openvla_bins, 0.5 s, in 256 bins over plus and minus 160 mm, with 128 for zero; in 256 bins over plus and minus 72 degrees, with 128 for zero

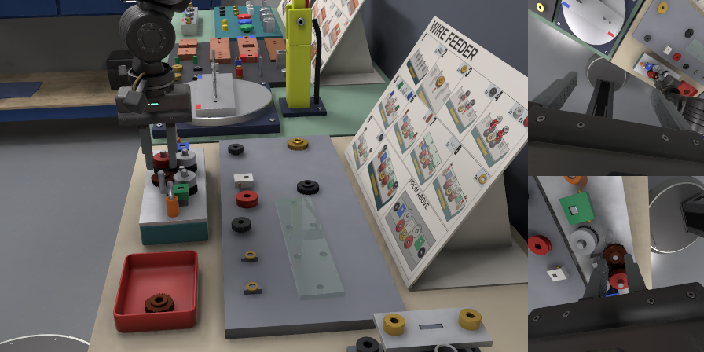R -167 -26 951, 2 88 47, -99 7 -9, 26. L -174 -470 1016, 2 88 47, 38 43 -82, 110. Camera 504, -2 -88 -47

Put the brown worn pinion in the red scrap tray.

128 131 130 128 128 128 59 128 128 128 128 128 128 255
